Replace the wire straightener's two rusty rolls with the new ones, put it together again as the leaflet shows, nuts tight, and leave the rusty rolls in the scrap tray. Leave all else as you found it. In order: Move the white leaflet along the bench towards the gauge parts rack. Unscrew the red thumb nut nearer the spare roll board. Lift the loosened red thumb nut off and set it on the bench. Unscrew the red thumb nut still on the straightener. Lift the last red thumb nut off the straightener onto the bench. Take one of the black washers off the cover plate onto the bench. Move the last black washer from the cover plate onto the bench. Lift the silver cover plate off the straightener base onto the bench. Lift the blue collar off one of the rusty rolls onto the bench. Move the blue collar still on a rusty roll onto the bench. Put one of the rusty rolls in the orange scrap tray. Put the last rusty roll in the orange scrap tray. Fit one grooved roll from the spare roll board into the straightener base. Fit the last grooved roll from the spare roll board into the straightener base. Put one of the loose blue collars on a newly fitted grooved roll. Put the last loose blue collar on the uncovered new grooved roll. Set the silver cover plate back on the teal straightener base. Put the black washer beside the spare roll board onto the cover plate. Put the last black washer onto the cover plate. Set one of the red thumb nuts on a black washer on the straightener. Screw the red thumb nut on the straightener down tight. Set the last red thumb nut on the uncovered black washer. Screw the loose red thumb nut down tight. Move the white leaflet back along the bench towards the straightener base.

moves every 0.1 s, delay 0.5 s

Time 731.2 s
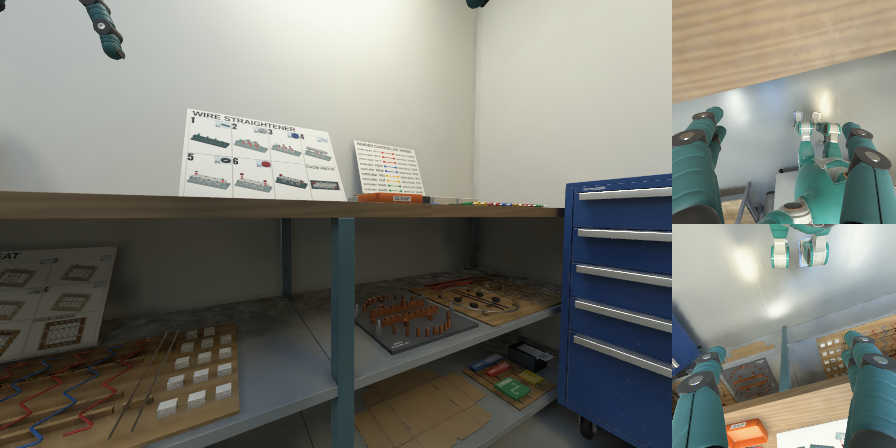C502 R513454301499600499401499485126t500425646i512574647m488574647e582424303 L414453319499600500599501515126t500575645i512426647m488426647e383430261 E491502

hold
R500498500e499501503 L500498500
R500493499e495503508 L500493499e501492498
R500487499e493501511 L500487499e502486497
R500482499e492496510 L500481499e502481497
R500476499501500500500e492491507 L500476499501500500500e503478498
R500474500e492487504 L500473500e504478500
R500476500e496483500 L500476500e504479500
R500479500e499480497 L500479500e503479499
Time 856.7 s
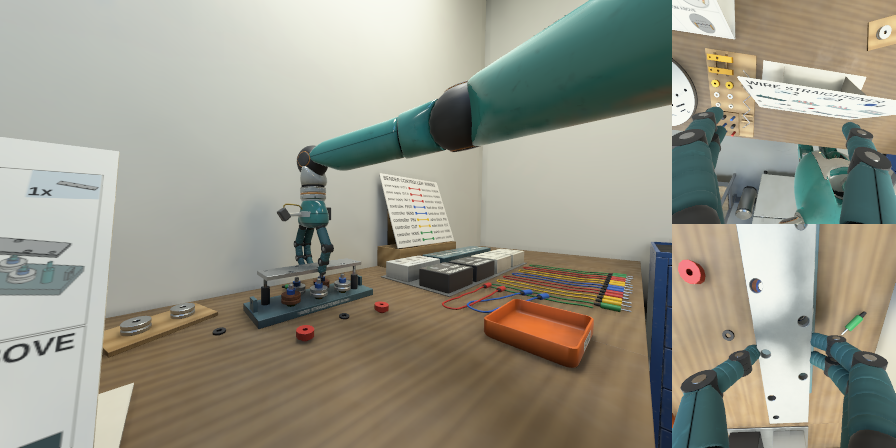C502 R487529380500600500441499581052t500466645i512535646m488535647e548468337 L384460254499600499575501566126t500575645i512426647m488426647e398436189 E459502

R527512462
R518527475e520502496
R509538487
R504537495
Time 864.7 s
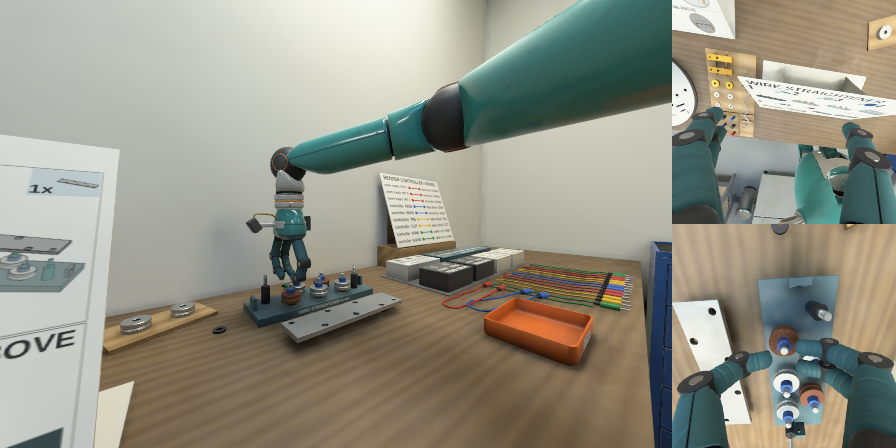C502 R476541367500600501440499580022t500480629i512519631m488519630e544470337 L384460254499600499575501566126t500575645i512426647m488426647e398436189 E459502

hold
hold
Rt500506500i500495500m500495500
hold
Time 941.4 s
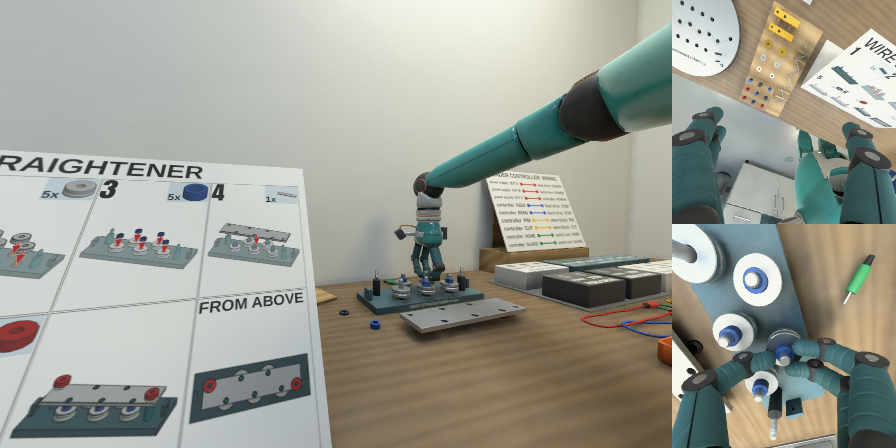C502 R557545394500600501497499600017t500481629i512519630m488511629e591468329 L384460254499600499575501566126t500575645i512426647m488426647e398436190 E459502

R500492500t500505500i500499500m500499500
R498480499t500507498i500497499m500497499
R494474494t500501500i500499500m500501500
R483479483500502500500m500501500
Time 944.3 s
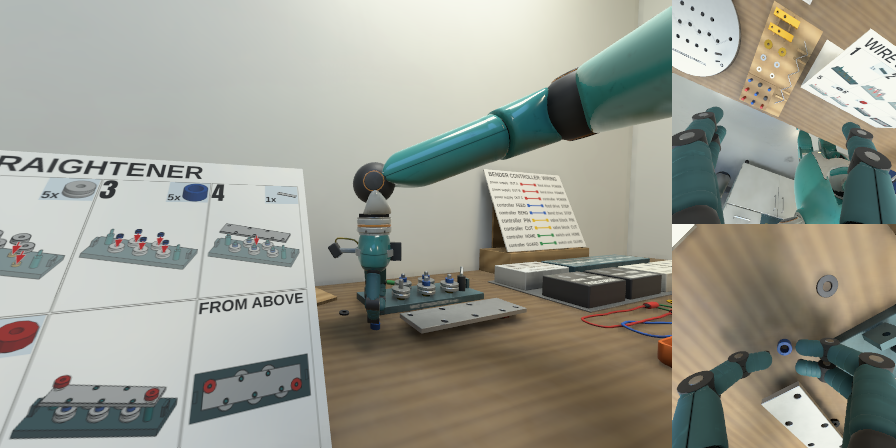C502 R517551351501600500521500598022t500480629i512519630m488519631e584467332 L384460254499600499575501566126t500575645i512426647m488426647e398436190 E459502

R500501500
hold
hold
Rt500504500i500496500m500496500
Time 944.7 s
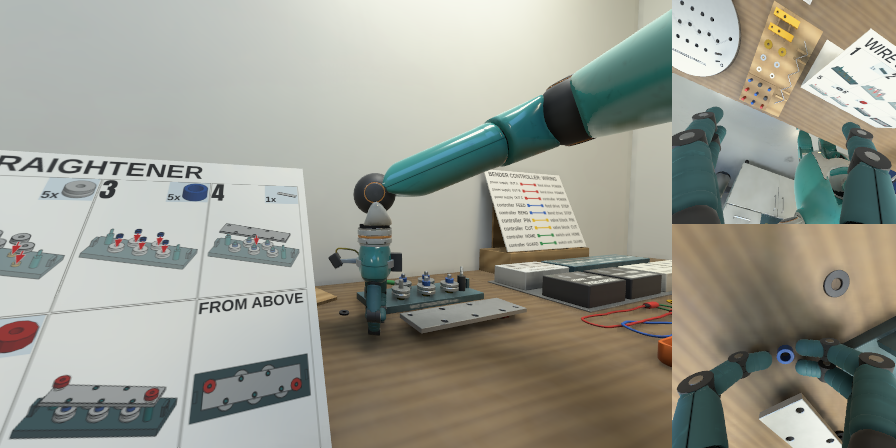C502 R517555351501600500521500598022t500480629i512519630m488519631e583468332 L384460254499600499575501566126t500575645i512426647m488426647e398436190 E459502

Rt500505500i500495500m500495500
Ri500495500m500495500
Rt500503500i500495500m500495500
Rt500503500i500495500m500495500
Ri500495500m500495500
Rt500498500i500500501m500495500
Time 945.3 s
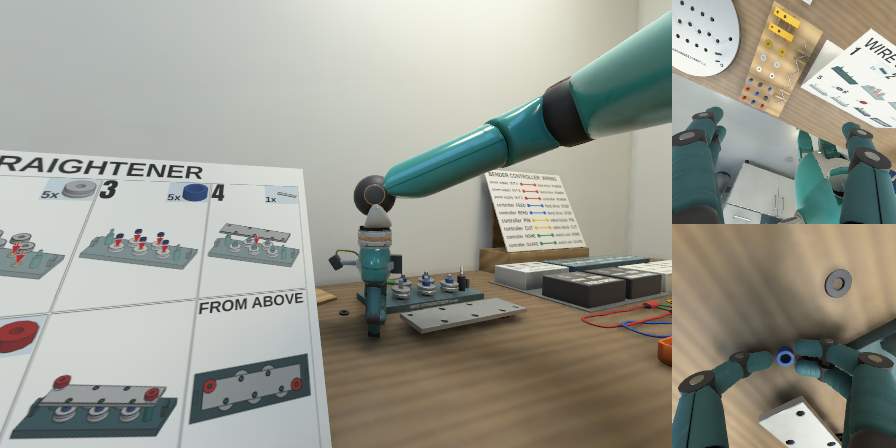C502 R517555351501600500521500598017t500483629i512516630m488516631e583468332 L384460254499600499575501566126t500575645i512426647m488426647e398436190 E459502

Rt500498500i500501500m500495500
Rm500494500
Rt500503499i500498499m500499499
Rt500505498i500496498m500499498
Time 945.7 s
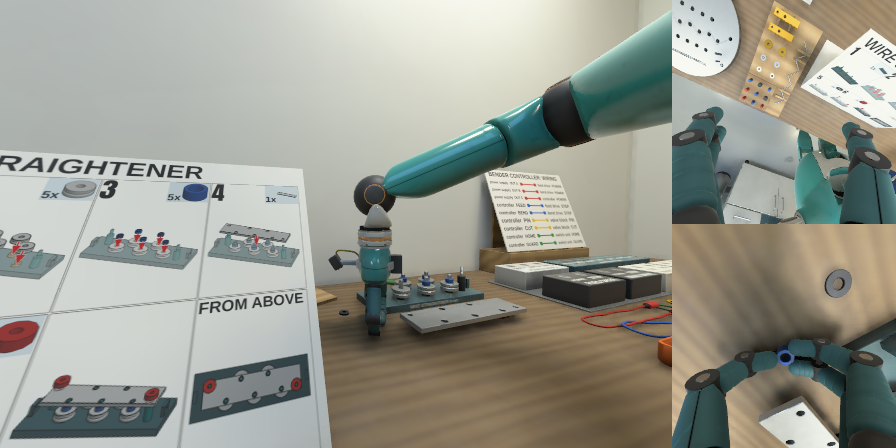C502 R517555351501600500521500598009t500486629i512512631m488511631e583468332 L384460254499600499575501566126t500575645i512426647m488426647e398436190 E459502

Rt500504499i500497499m500501499
Ri500497499m500499499
Ri500496498
R500499500m500498498
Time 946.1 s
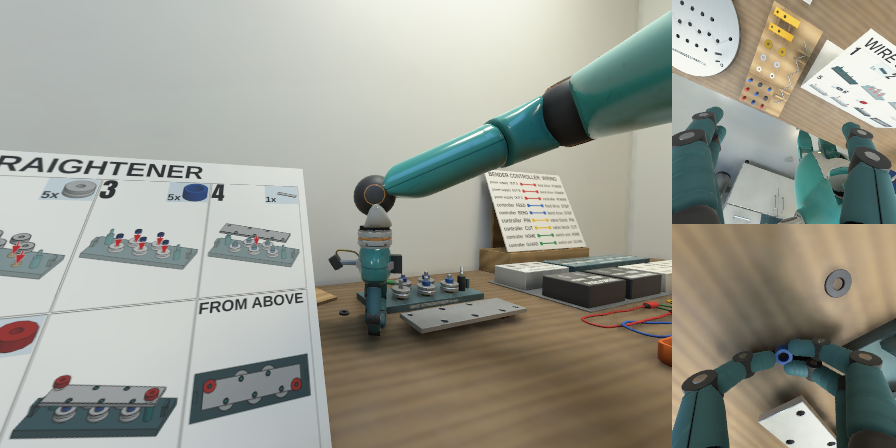C502 R517555351501600500521500598008t500484629i512512631m488506631e583468332 L384460254499600499575501566126t500575645i512426647m488426647e398436190 E459502

R500492500t500504498i500495498m500497498
R500483501
R501469502
R505461505500499500500
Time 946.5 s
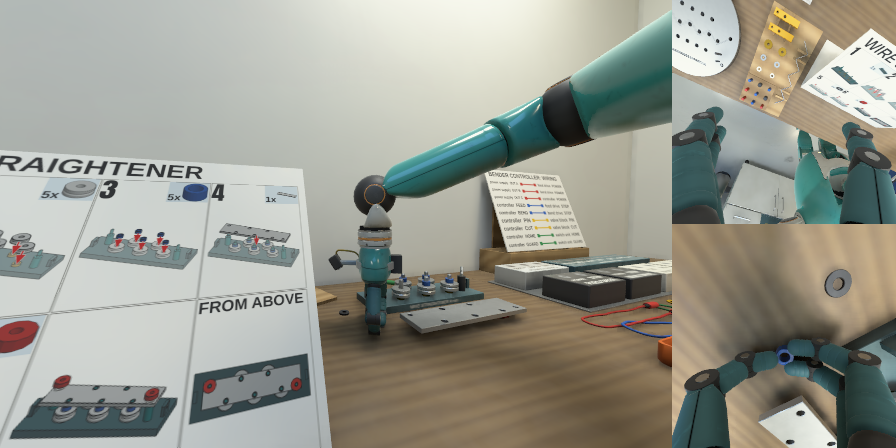C502 R517555351501600500521500598007t500486629i512512631m488507630e583468332 L384460254499600499575501566126t500575645i512426647m488426647e398436190 E459502

R513466516500492500500
R522479527499485500500t500503499m500498499e513490492
R529491536499479500500
R532497540500475500500
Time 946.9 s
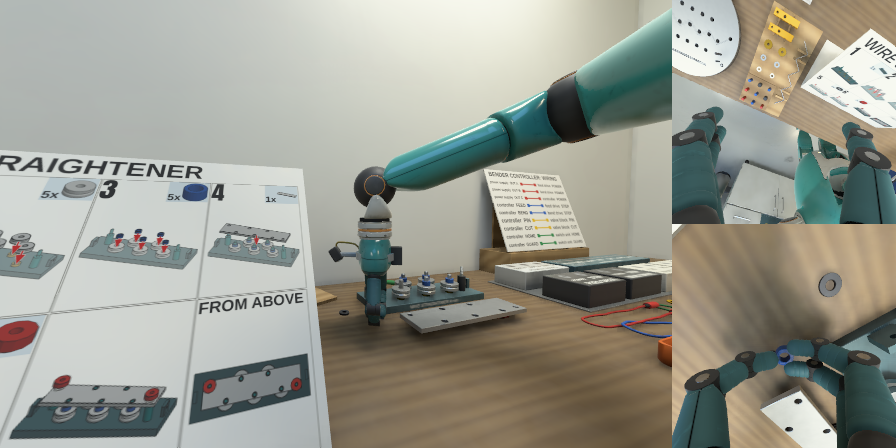C502 R517545351500600501521499598006t500486629i512511631m488507630e585466331 L384460254499600499575501566126t500575645i512426647m488426647e398436190 E459502

R531500537500475499500
R526500531500478499500t500504498i500494497m500497499
R519500522500485500500i500495497m500498499
R512500514501491500500t500503499
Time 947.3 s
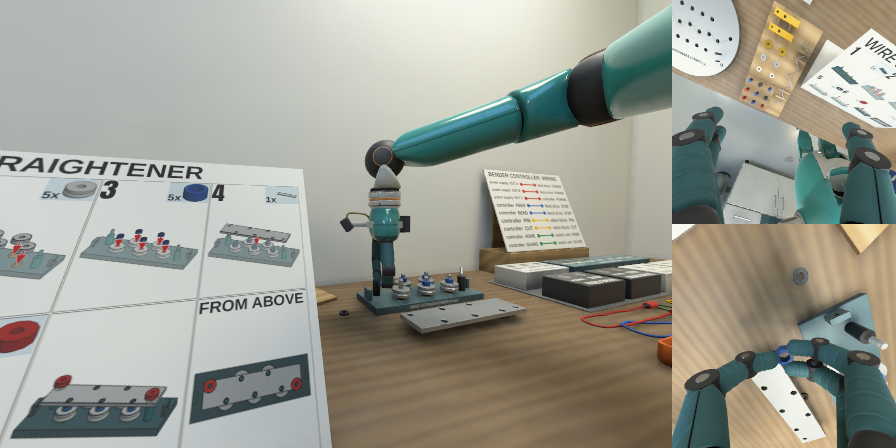C502 R527537364500600500497500600006t500486629i512511631m488507630e590462328 L384460254499600499575501566126t500575645i512426647m488426647e398436190 E459502

R505500507501495500500
hold
hold
hold
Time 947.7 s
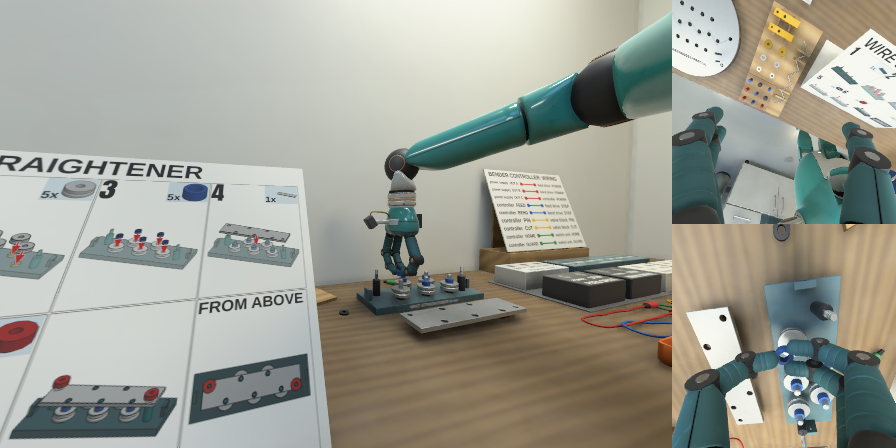C502 R537537376500600500470500595006t500486629i512511631m488507630e592463327 L384460254499600499575501566126t500575645i512426647m488426647e398436189 E459502

hold
R500501499
R498502499
R497504499
R497504499
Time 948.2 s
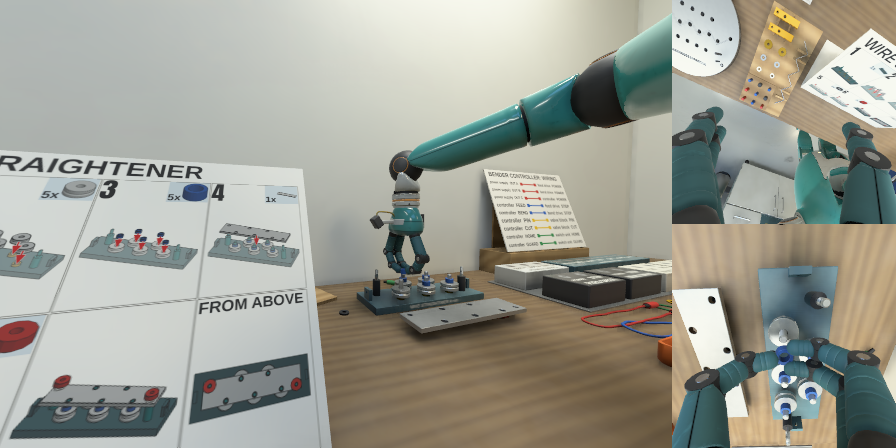C502 R538537377500600501467499594006t500486629i512511631m488507630e592464327 L384460254499600499575501566126t500575645i512426647m488426647e398436190 E459502

R497504499
R497504499
R497505499
R498505500
R500506500
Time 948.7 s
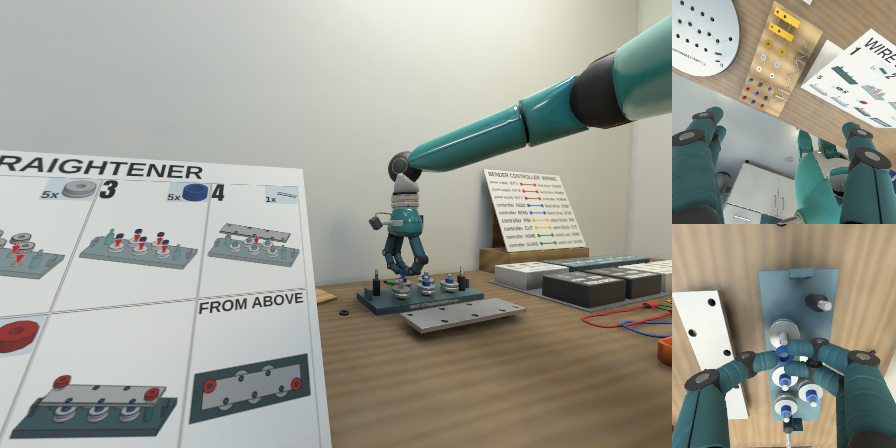C502 R537538376500600501467499594006t500486629i512511631m488507630e592464327 L384460254499600499575501566126t500575645i512426647m488426647e398436190 E459502

R500506500
R500506500m500499500
R500506500
R500505500
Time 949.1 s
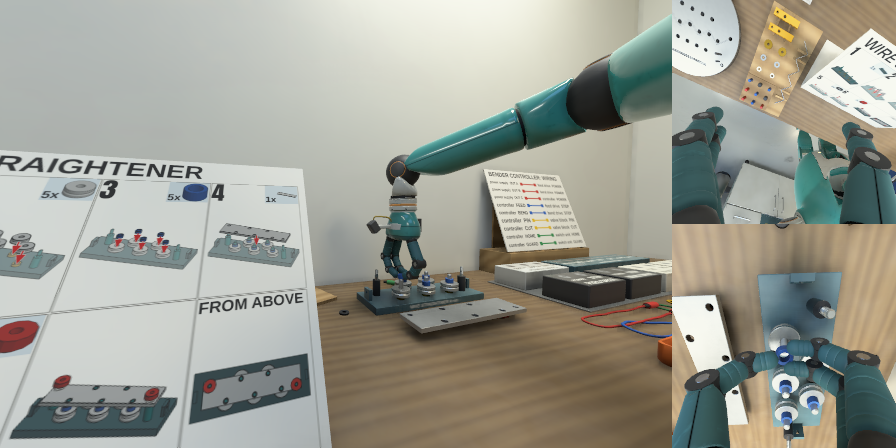C502 R536540376500600501467499594006t500486629i512511631m488507630e591465328 L384460254499600499575501566126t500575645i512426647m488426647e398436190 E459502

R500505500
R500505500
R500505500
R500504501
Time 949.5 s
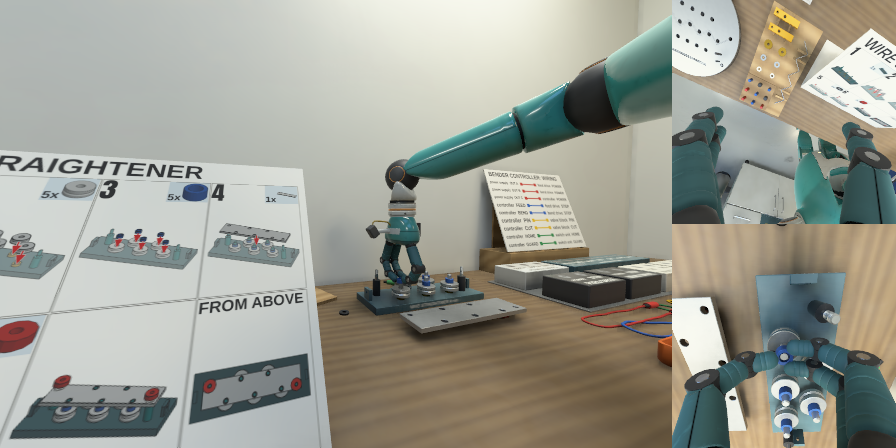C502 R536543376500600501467499594006t500486629i512511631m488507631e591465328 L384460254499600499575501566126t500575645i512426647m488426647e398436190 E459502

hold
R501502500t500504498i500494497
Rt500505498m500498499
hold
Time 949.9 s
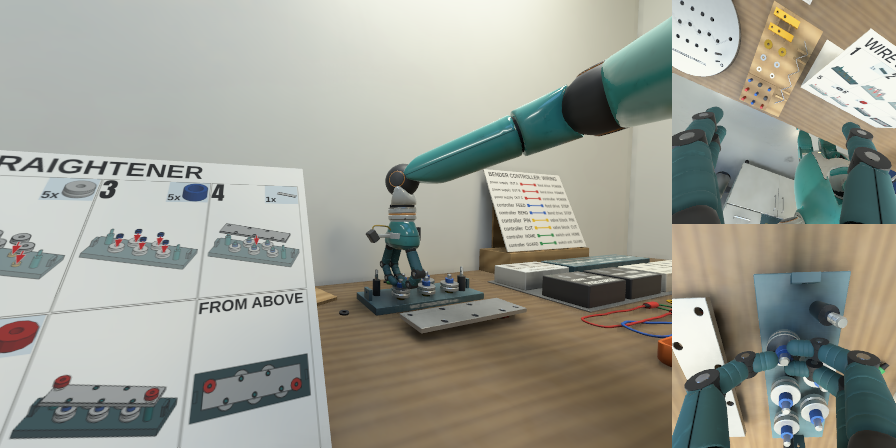C502 R536545376500600501467499594006t500486629i512511631m488507631e590466329 L384460254499600499575501566126t500575645i512426647m488426647e398436190 E459502

R500500500
hold
hold
hold
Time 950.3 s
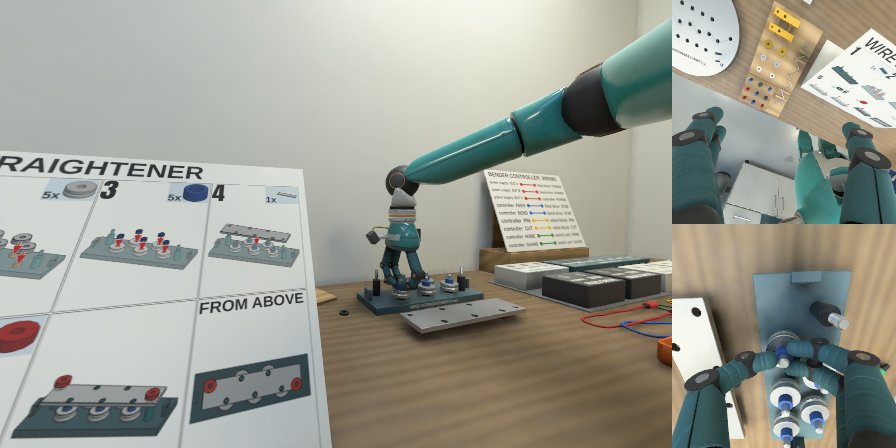C502 R536545376500600501467499594006t500486629i512511630m488507630e590466329 L384460254499600499575501566126t500575645i512426647m488426647e398436190 E459502

hold
hold
hold
hold
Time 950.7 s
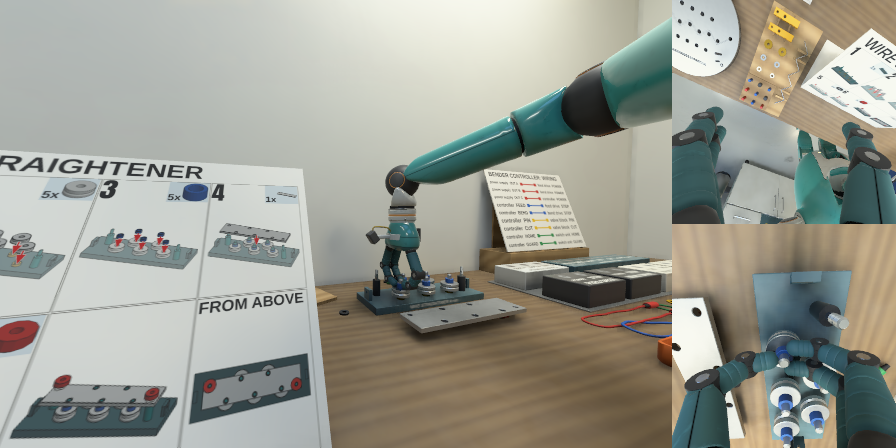C502 R536545376500600501467499594006t500486629i512511630m488507631e590466329 L384460254499600499575501566126t500575645i512426647m488426647e398436190 E459502

Rt500503498i500495497
R500501500t500501500i500499500m500499500
R500502500t500499500i500501500m500501500
Rt500498500i500502500m500503500
Rt500497500i500504500m500504500
Rt500495500i500505500m500506500
Rt500493501i500508500m500512500
Rt500493501i500508500m500512500
Rm500506501
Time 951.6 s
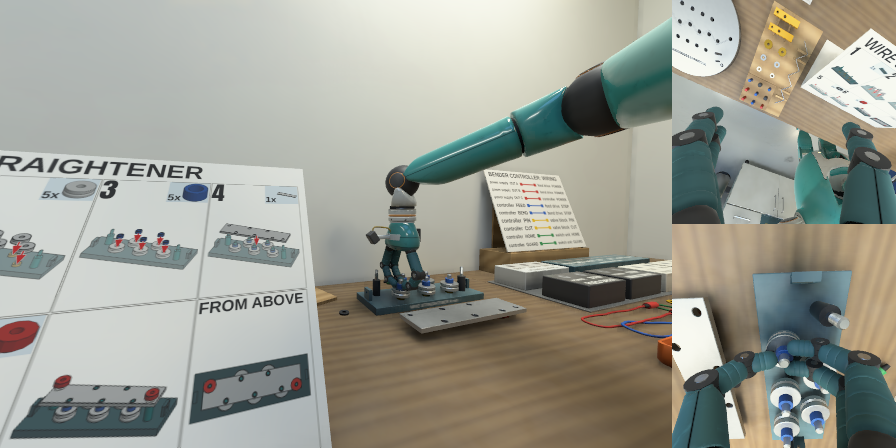C502 R536545376500600501467499594008t500484629i512512630m488508630e590466329 L384460254499600499575501566126t500575645i512426647m488426647e398436190 E459502

Rt500496501i500501501
Rm500499500
R501500500i500498500
R501498500t500504500i500499500
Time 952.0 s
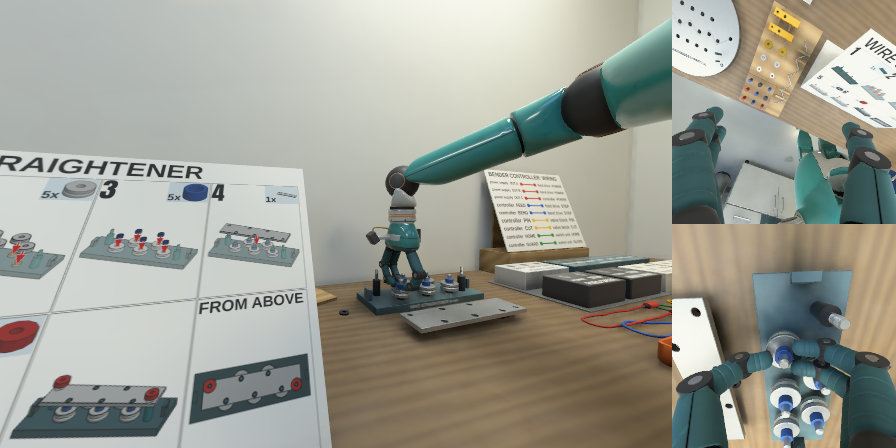C502 R536545376500600501467499594025t500478629i512520630m488520630e590466329 L384460254499600499575501566126t500575645i512426647m488426647e398436190 E459502

R500491500t500507499i500498499m500498499
R499485500t500508497i500497498m500496498
R500485500
R500488500t500498501i500500501m500501501
Rt500497502
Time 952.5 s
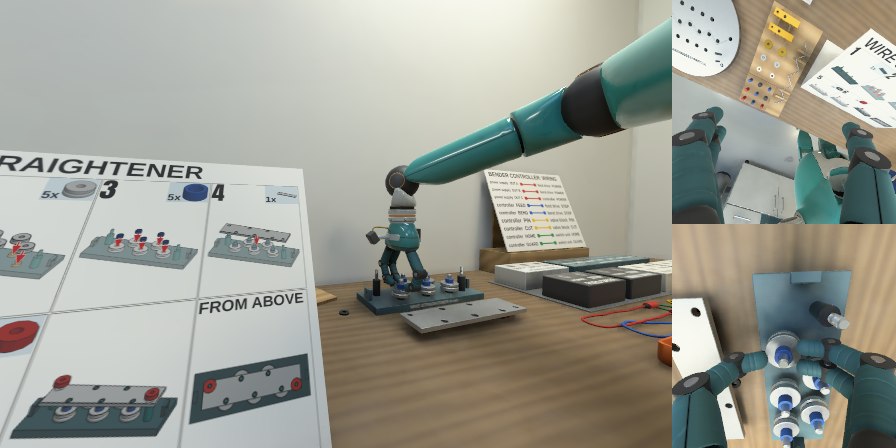C502 R536545376500600501467499594027t500475630i512520631m488520631e590466329 L384460254499600499575501566126t500575645i512426647m488426647e398436190 E459502

R500498500
hold
hold
Rt500499501i500501501m500501501
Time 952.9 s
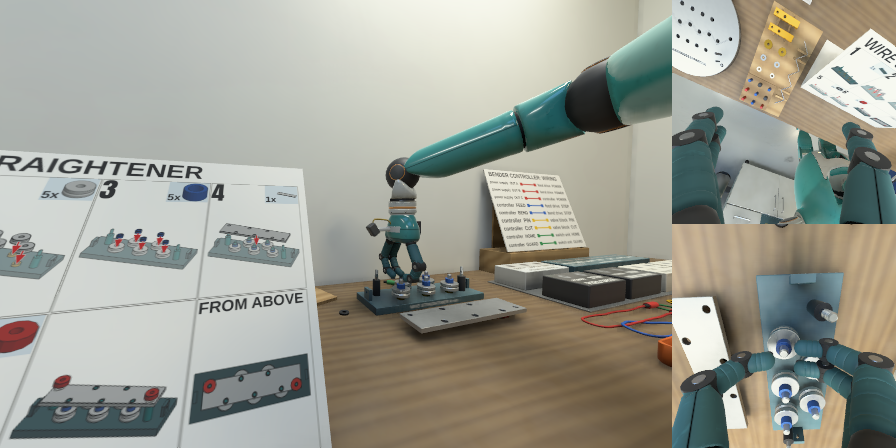C502 R536540376500600501467499594017t500483627i512517629m488516629e591464328 L384460254499600499575501566126t500575645i512426647m488426647e398436190 E459502

Rt500492508i500506505m500506505
Rt500477516i500525516m500525516
Rt500460516i500539516m500539516
Rt500459508i500542509m500542509
Rt500470500
Rt500485498
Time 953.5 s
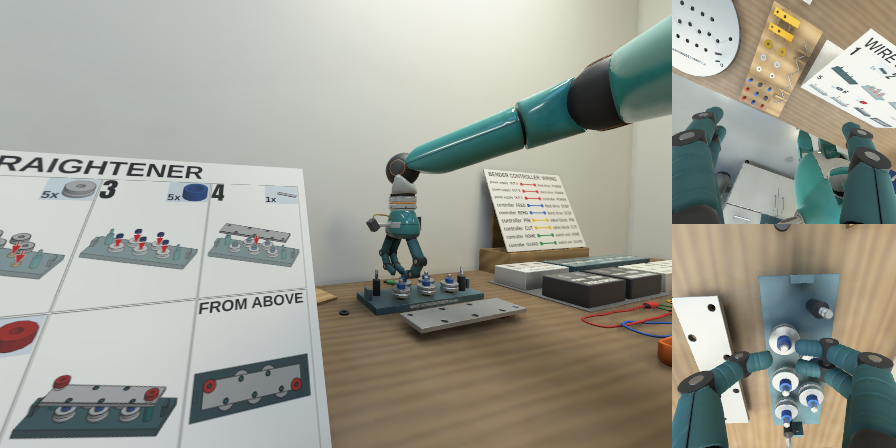C502 R536538376500600501467499594025t500478632i512520632m488520632e591464328 L384460254499600499575501566126t500575645i512426647m488426647e398436190 E459502

Rt500493498i500508498m500508498
hold
Ri500504499m500504499
Rt500499500
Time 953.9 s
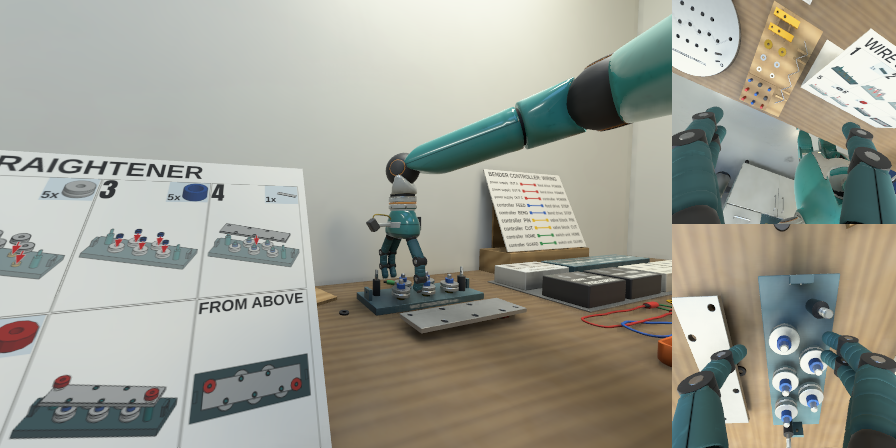C502 R536539376500600501467499594109t500436648i512562649m488562649e591464328 L384460254499600499575501566126t500575645i512426647m488426647e398436190 E459502

R500498500t500506500i500495500m500495500
R500491500t500513500i500488500m500488500
R502483499t500512500i500488500m500488500
R510478492t500509500i500489500m500489500
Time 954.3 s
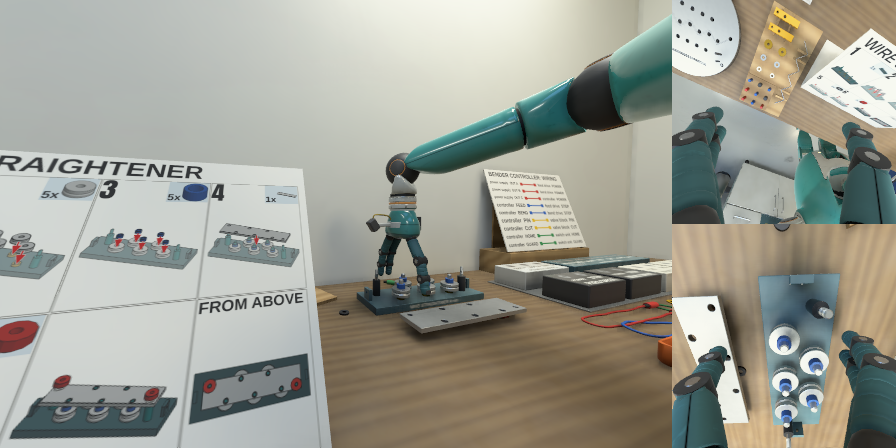C502 R536539376500600501467499594126t500426645i512573647m488573647e591464328 L384460254499600499575501566126t500575645i512426647m488426647e398436190 E459502

R519478483500501500500t500506500i500489500m500489500
R529486474t500505500i500489500m500489500
R537495467499501500500t500505500i500489500m500489500
R539502465499501500500t500506500i500496500m500496500
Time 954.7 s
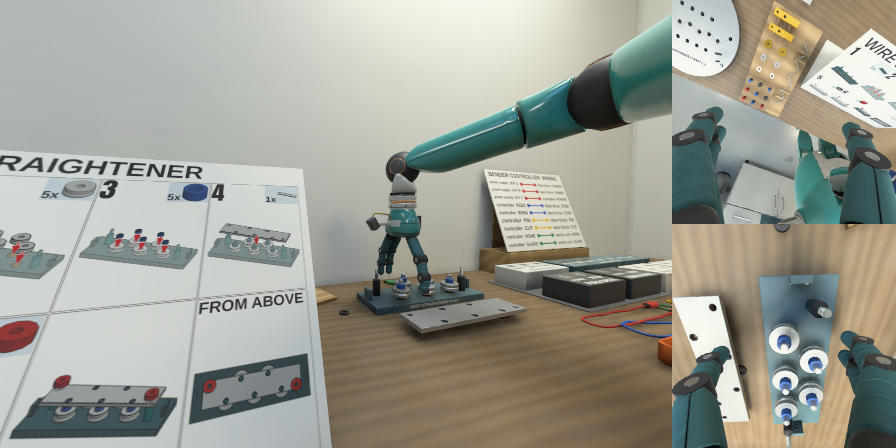C502 R536535376500600501467499594109t500437646i512563647m488563647e592463327 L384460254499600499575501566126t500575645i512426647m488426647e398436190 E459502

R535507469t500508500i500496500m500495500
R524517478i500500499m500500499
R513525488499501500500t500499500i500496500m500496500
R505524495t500500499i500498500m500499500
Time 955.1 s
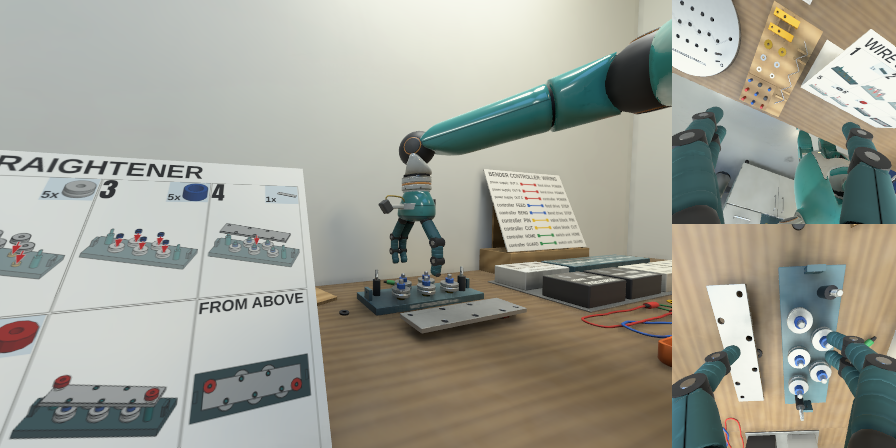C502 R545529368500600501468499595091t500443646i512551647m488551647e605459317 L384460254499600499575501566126t500575645i512426647m488426647e398436190 E459502

R502516499t500503499m500499500
R500507500t500504500i500497500m500497500
Rt500503500i500499500m500499500
Rt500503500i500498500m500497500
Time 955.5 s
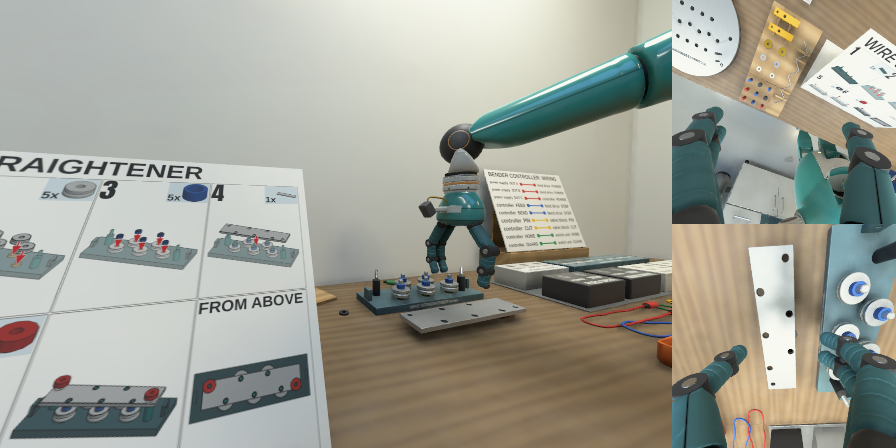C502 R559535356500600501469499595079t500450646i512547646m488546646e613457308 L384460254499600499575501566126t500575645i512426647m488426647e398436190 E459502

Rt500501500i500501500m500501500
hold
hold
R500506500500499500500t500501500i500499500m500500501
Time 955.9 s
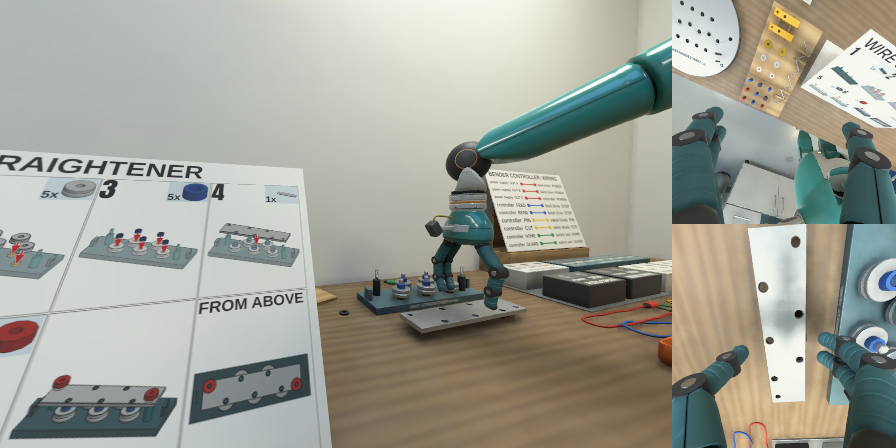C502 R559539355500600500470500595074t500453645i512544647m488544646e613457308 L384460254499600499575501566126t500575645i512426647m488426647e398436190 E459502

R500512501i500499500m500499500
R500515501500499500500m500499500
R500515500
R500513500
R501511500
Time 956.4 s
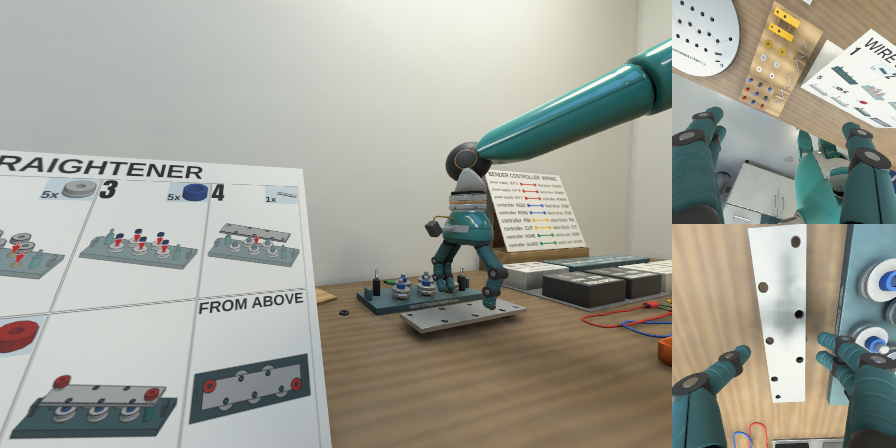C502 R559540355500600500469500595073t500454645i512544647m488545647e612457309 L384460254499600499575501566126t500575645i512426647m488426647e398436190 E459502

R500506500
R500502500
hold
hold
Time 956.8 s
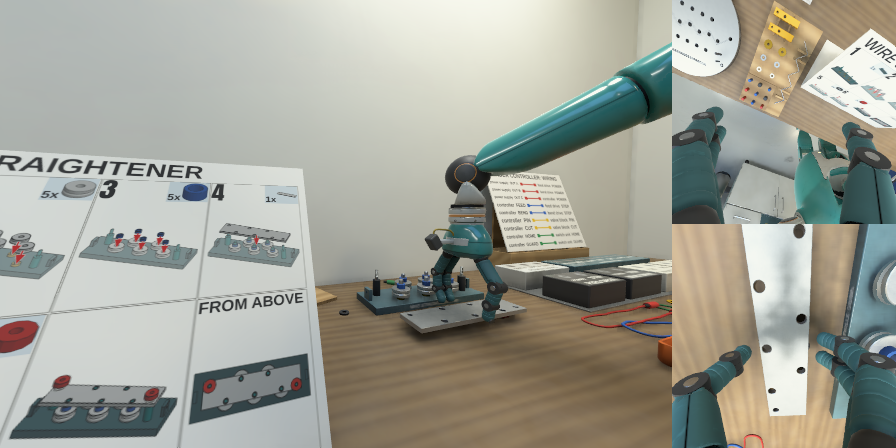C502 R559547356500600500468500595072t500455645i512544647m488544647e611458310 L384460254499600499575501566126t500575645i512426647m488426647e398436190 E459502

Rt500505500i500495500m500495500
hold
Rt500505500i500495500m500495500
Rt500505500i500495500m500495500
Rt500505500i500495500m500495500
Rt500505500i500495500m500495500
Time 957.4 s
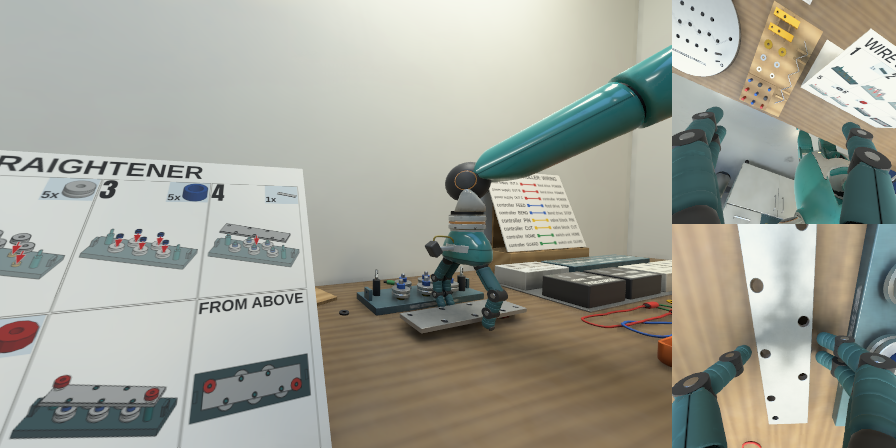C502 R559548356500600500468500595072t500455645i512544647m488544647e611458311 L384460254499600499575501566126t500575645i512426647m488426647e398436190 E459502

Rt500505500i500495500m500495500
Rt500505499m500496499
Rt500515497i500488498m500488498
Rt500525493i500481496m500481496
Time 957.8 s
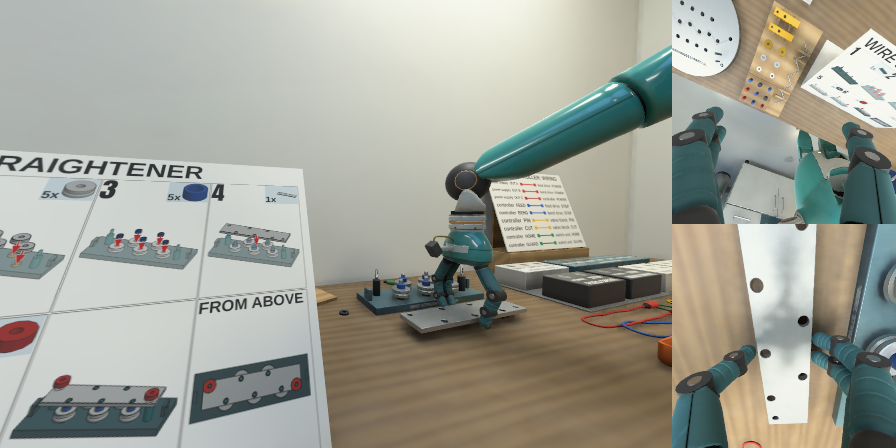C502 R559548356500600500468500595059t500462645i512537647m488537647e611458311 L384460254499600499575501566126t500575645i512426647m488426647e398436190 E459502

Rt500527492i500479495m500479495
Rt500528491i500477494m500477494
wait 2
R500497500
R500494500
R500490500
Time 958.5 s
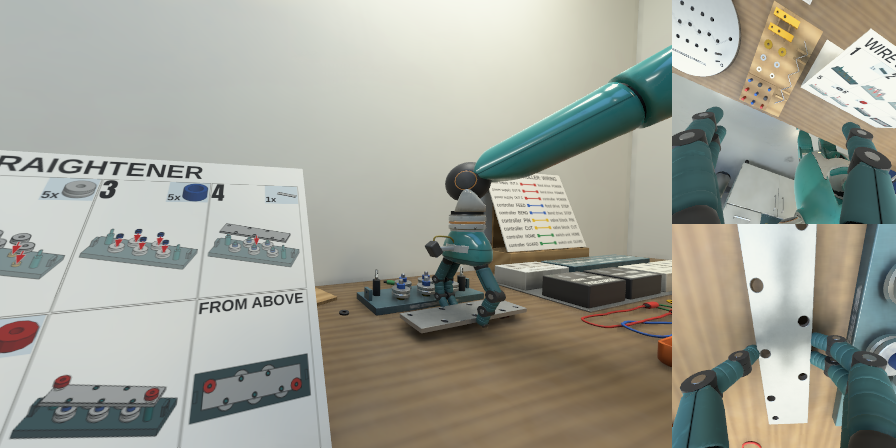C502 R559548356500600500468499595052t500466645i512534647m488534646e611458311 L384460254499600499575501566126t500575645i512426647m488426647e398436190 E459502

R500487500
R499478500
R499470501
R497469508
R495474517
R492484525
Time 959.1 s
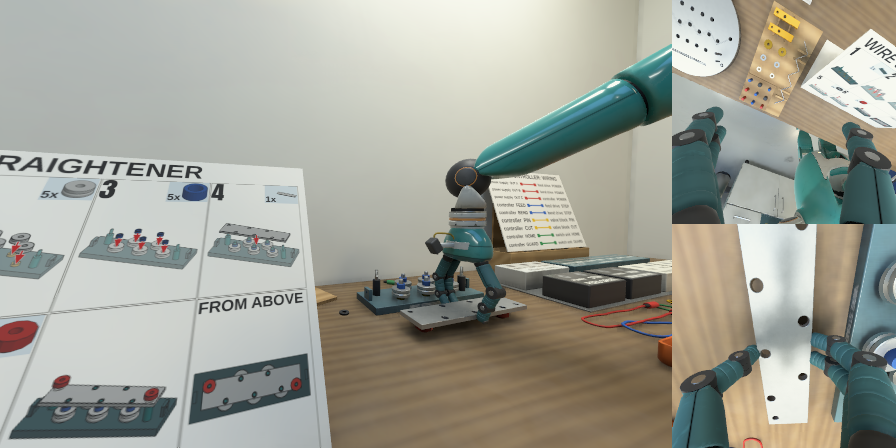C502 R559545356500600500469500595052t500466645i512534647m488534647e612458310 L384460254499600499575501566126t500575645i512426647m488426647e398436190 E459502

R491494528500501499500
R493499523
R496499514
R498499506
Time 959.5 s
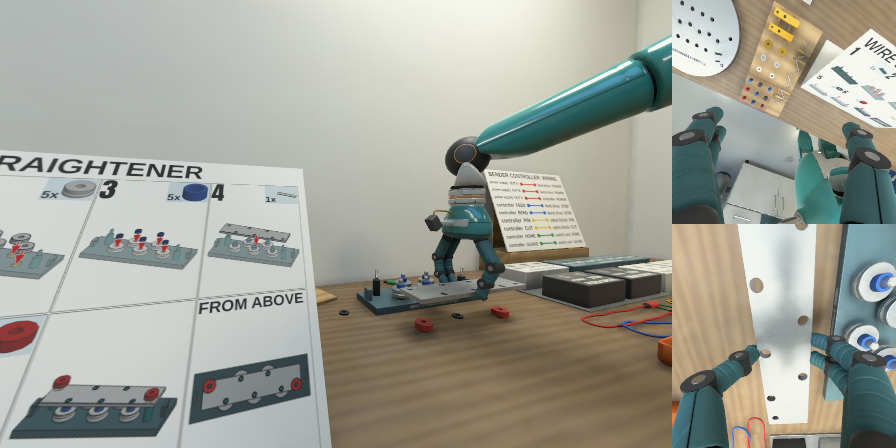C502 R558533359499600500468499595052t500466645i512534647m488534647e612457309 L384460254499600499575501566126t500575645i512426647m488426647e398436190 E459502

hold
R500499500
hold
hold
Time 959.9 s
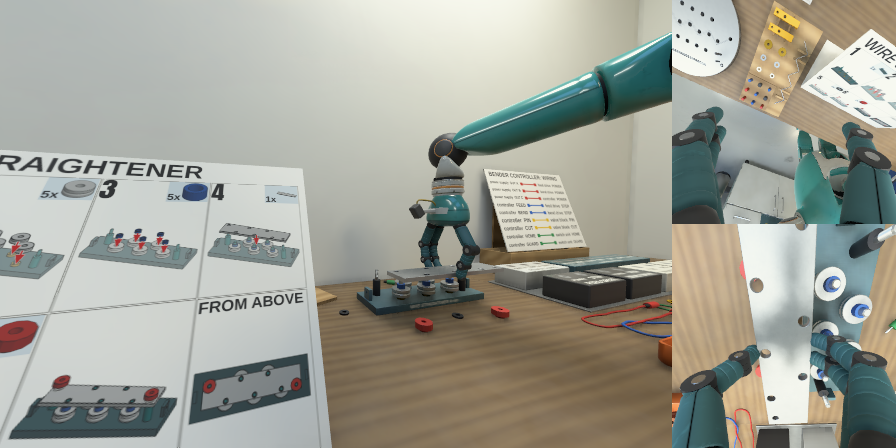C502 R555532368500600500469500595052t500466645i512534647m488534647e606459315 L384460255499600499575501566126t500575645i512426647m488426647e398436189 E459502

R498499506
R496500513
R494500520
R492500525e482504515
R491500527
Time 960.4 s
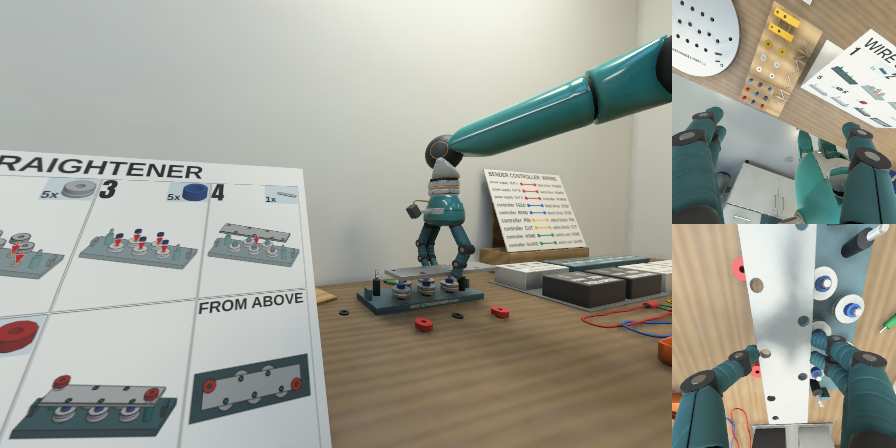C502 R555531369500600500469500595052t500466645i512534647m488534647e606459316 L384460254499600499575501566126t500575645i512426647m488426647e398436189 E459502

R492499526
R495500519
R496499513
R498499506
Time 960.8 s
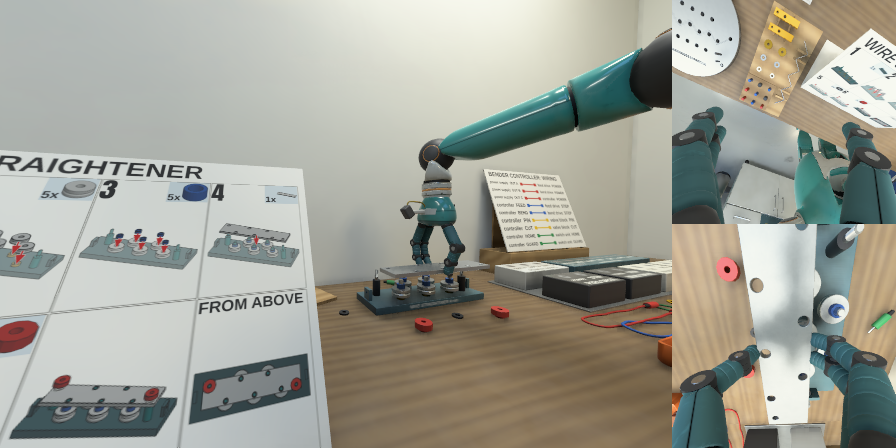C502 R553532377500600500469500595052t500466645i512534647m488534647e601461321 L384460254499600499575501566126t500575645i512426647m488426647e398436189 E459502

hold
hold
R500500500
R500501500
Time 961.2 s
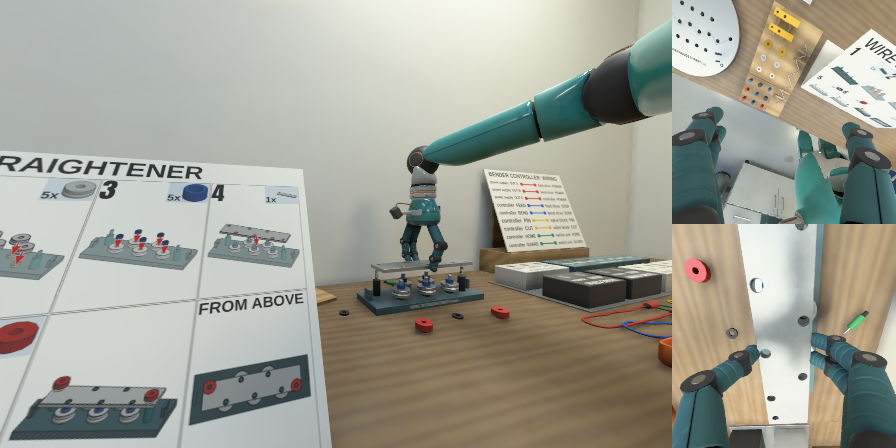C502 R550532386500600500469500595052t500466645i512534647m488534647e594463326 L384461254499600499575501566126t500575645i512426647m488426647e398436189 E459502

R500503500
R500504500
R500504500
R500504500
R500505499
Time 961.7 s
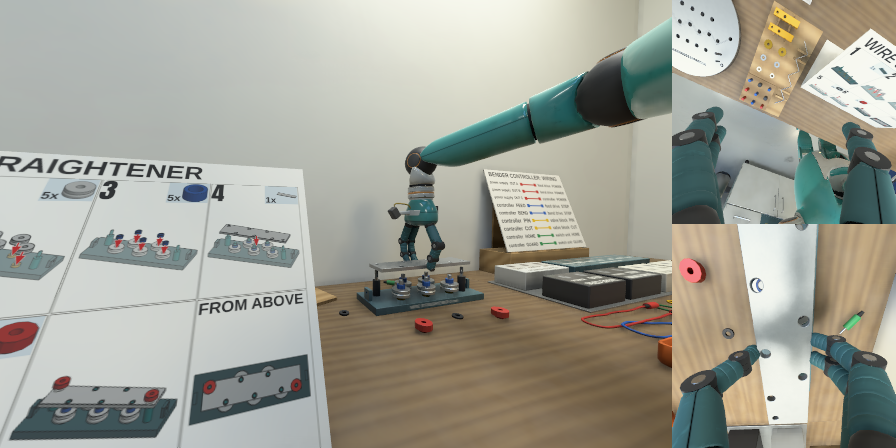C502 R550532386500600501469500595052t500466645i512534647m488534647e594464326 L384460254499600499575501566126t500575645i512426647m488426647e398436189 E459502

R500507500
R500505500
R500504500
R500504500
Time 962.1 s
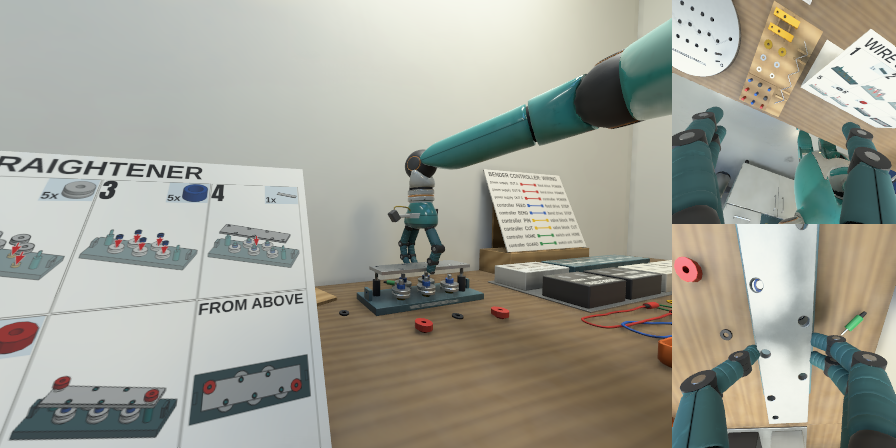C502 R550534386500600501469500595052t500466645i512534646m488534646e593464326 L384460254499600499575501566126t500575645i512426647m488426647e398436189 E459502

R500504500
R500504500
R501505500
R501504500
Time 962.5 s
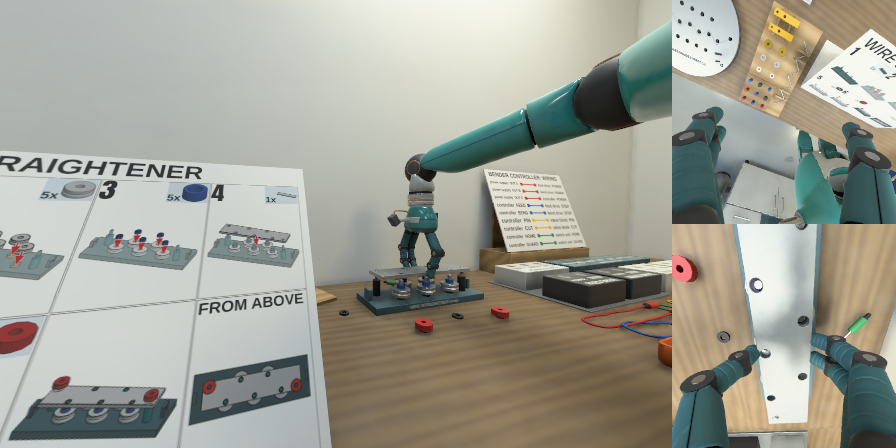C502 R550537386500600500469500595052t500466645i512534646m488534646e593465327 L384460254499600499575501566126t500575645i512426647m488426647e398436189 E459502

hold
hold
R500501500t500519495i500481497m500481497
Rt500508502i500494502m500494502
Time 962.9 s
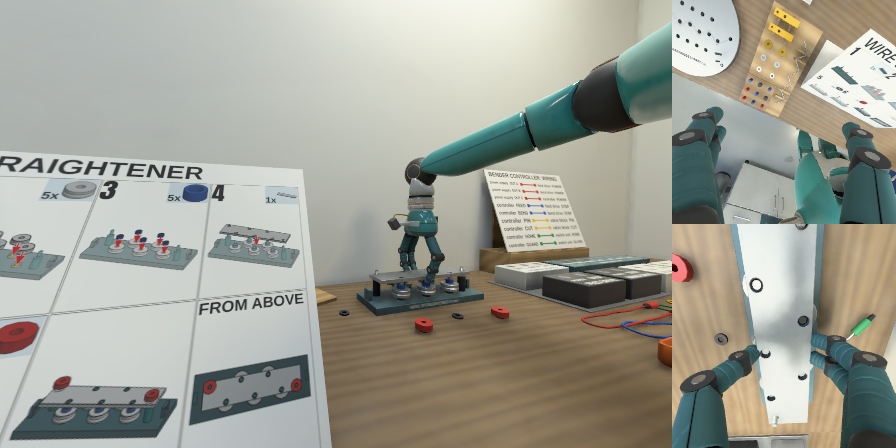C502 R550539386500600500469500595052t500465645i512534646m488534646e593465327 L384460254499600499575501566126t500575645i512426647m488426647e398436189 E459502

Rt500486505i500517504m500517504
Rt500469503i500530502m500530502
Rt500463498i500533498m500533498
R500500500t500476496
Rt500488497i500513497m500513497
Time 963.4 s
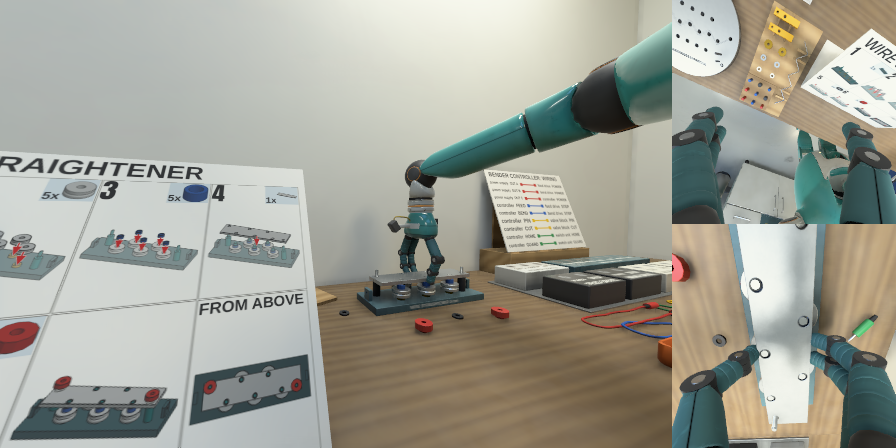C502 R550539386500600501469499595053t500465646i512535647m488535647e593466327 L384461254499600499575501566126t500575645i512426647m488426647e398436190 E459502

Rt500495498m500507498
Rt500496499
R500499500t500508499i500492499m500492499
R500497500t500512500i500488500m500488500
